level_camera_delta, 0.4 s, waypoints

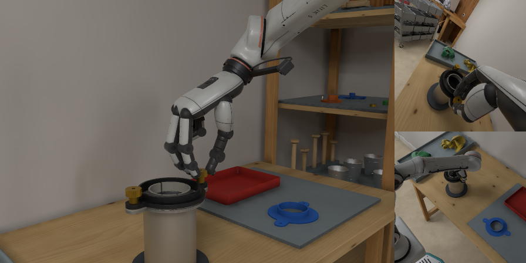R 8 214 764, -4 100 0, -93 -3 -38, 17, tips 21 46 176, 35 83 178, 8 86 177, -15 60 80, -31 59 72. Base. Camera 404, 0 18 98, 100 0 0

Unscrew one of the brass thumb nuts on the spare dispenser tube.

R499500501498428500486t502518494i498491497m501492497r500500500l501500500 B500499500
